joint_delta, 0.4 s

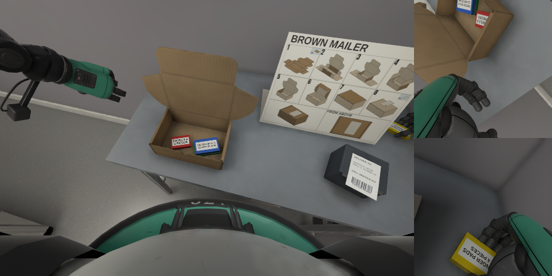R joints 65 80 -97 50 114 -21 2, 419 -742 16, 8 3 -100, 78 -63 5, 47, tips 15 13 124, 21 76 125, 4 75 125, -13 73 121, -27 74 109. L joints 61 88 -62 126 82 -53 -70, 445 308 173, 60 33 -73, 1 91 42, 34, tips 15 -22 124, 24 -71 125, 6 -72 125, -10 -40 66, -22 -40 59. Torso joints 324. Base. Head 0 57. Camera 91 1 513, 50 0 -87, 0 -100 0

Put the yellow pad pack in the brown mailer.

R508509499513482499514484t501516498i500492499m500495500r500498500l500498500 L500500500500500499500501t500500500i500500500m500500501r500500500l500500500 B500500500
